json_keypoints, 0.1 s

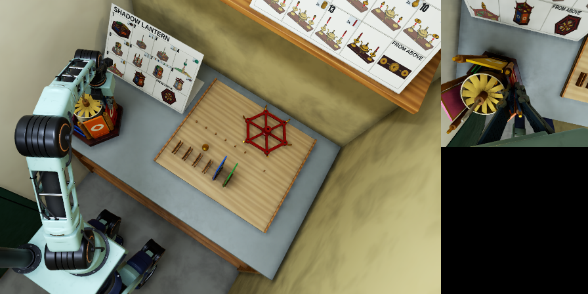R 485 277 166, 0 0 -100, 49 -87 0, 4. Base. Camera 156 -275 1321, 34 9 -93, 53 -84 12
{"arm": {"points": [485.4, 276.6, 286.1, 479.1, 287.0, 166.1, 490.7, 266.1, 166.1]}, "base": [0.0, 0.0, 0.000]}

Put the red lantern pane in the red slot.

{"arm": {"points": [485.3, 276.6, 281.1, 480.0, 285.3, 161.1, 489.7, 267.8, 161.1]}, "base": [0.0, -0.1, 0.000]}
